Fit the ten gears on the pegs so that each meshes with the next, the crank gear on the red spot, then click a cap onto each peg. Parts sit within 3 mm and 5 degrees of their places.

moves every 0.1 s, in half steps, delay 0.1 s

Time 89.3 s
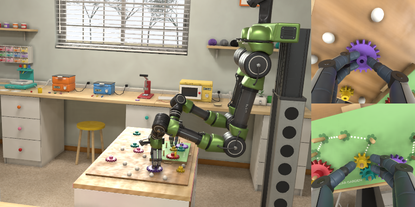C511 R530648727500600500530500596027t500477645i512522647m488522647e617621749 L506656661500600500473500596012t500515646i512485647m488486647e594621641

R434478607500522500500 L529434623500516500500
R427486618500522500500 L530428633500518500500
R425492622502522500500 L532426639500518500500
R423494624502520500500 L534434640502518498500t500494498m500506498
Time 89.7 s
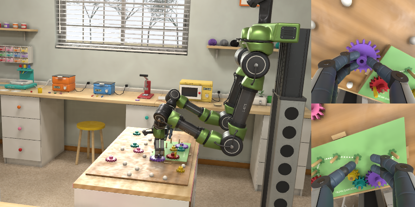C511 R521645741500600499539501592028t500477645i512522647m488522647e608620751 L509647678500600499481501598012t500515646i512485647m488486647e592620644

R423496624502518500500 L536446642502516498500t500493497i500505498m500507497
R423496624502518502500 L536460640502514498500
R423498622502516502500 L536474642502514500500
R423498622502514502500 L534488640502512500500t500495499i500504499m500505499
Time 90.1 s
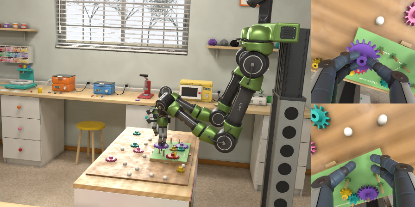C511 R509644760501600500548500588028t500477645i512522647m488522647e597616757 L514638699500600499489501599012t500514645i512485647m488486647e588619650

R423498622502512500500 L534502640502512500500t500494498
R425496622500512500500 L533518629500510500500i500505498m500506498
R425498622500510500500 L530530617t500493497m500507497
R425502622502508502500 L524534594
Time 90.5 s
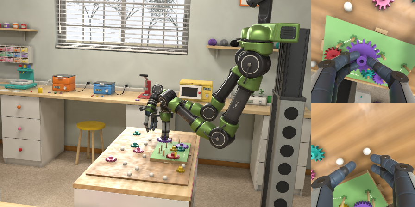C511 R497644779501600500555500584028t500477645i512522647m488522647e585609765 L519638720500600499496501600012t500514646i512485647m488486647e585617658

R425508620502508502500 L518530570
R430520612 L514522545
R435528601502506502500 L508514527502498500500
R449532580 L505508514t500495499i500504499m500505499
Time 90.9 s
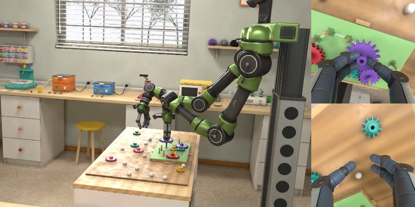C511 R485646797501600500558500581028t500477645i512522647m488522647e573599775 L522642733500600499497501600011t500514645i512485646m488486647e584615663

R462530561
R476522540
R486514523 L502498498m500505498
R493506511
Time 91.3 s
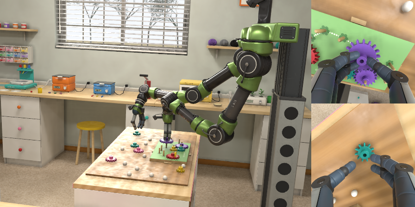C511 R478650808500600500559500580028t500477645i512522647m488522647e565588783 L522644736500600499496501600012t500515646i512485647m488486647e584615664

R498502504500498500500
R500498500
hold
hold
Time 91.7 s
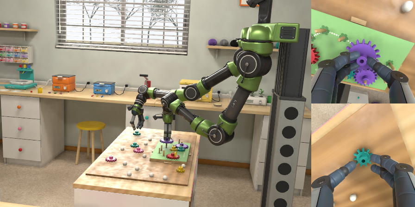C511 R476652810500600500559500581028t500477645i512522647m488522647e563585784 L522644735500600500496500600012t500515646i512485647m488486647e584615663

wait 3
R502496496 L502498496
R503496494
hold
L500498496
hold
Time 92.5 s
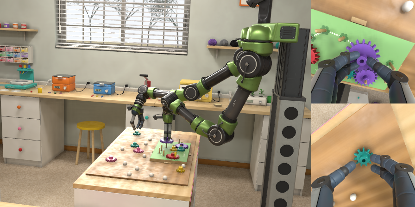C511 R476652810500600500559500581028t500477645i512522647m488522647e563585784 L522644735500600500496500600012t500515646i512485647m488486647e584615663

hold
hold
R502500498 L502504498500498500500
R502504496 L504508496
R502510496 L504514496502496500500
